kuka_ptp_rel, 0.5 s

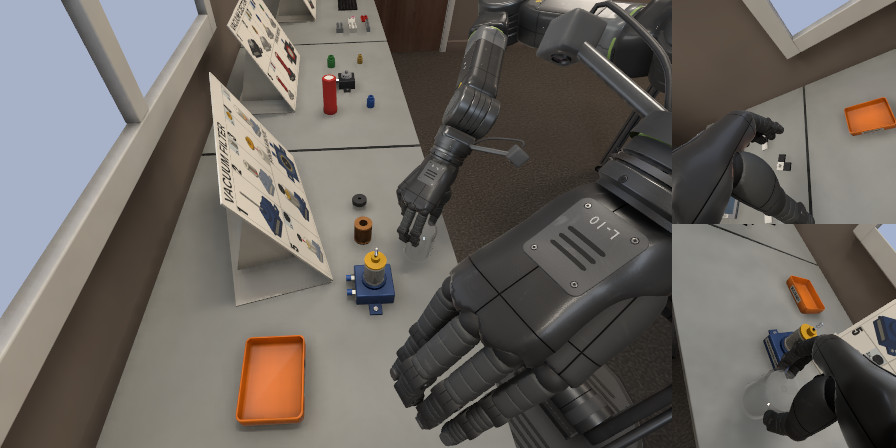R joints 60 81 -75 126 56 -48 35, 393 -298 940, 0 0 -100, 94 34 0, 49, tips 15 15 125, 24 79 126, 6 79 125, -10 41 57, -21 40 52. L joints 82 -7 -35 69 20 -109 37, 583 -15 1200, 0 0 -100, -100 0 0, 96, tips 15 12 123, 21 -106 124, 4 -106 125, -13 -107 122, -28 -104 102. Torso joints 342. Camera 716 47 1457, -26 -62 -74, -91 42 -3

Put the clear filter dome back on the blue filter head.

R: PTP_REL {A1 6.93, A2 -0.60, A3 3.56, A4 0.03, A5 9.17, A6 -7.39, A7 -3.72}
R: GRIP(33.9)
R: SET_ring({ring_x -0.9, ring_y 1.1, ring_z -0.9})
R: SET_little({little_x -0.4, little_y 1.3, little_z -1.2})
L: PTP_REL {A1 -0.05, A2 0.01, A3 -0.02, A4 0.00, A5 -0.01, A6 0.04, A7 0.00}
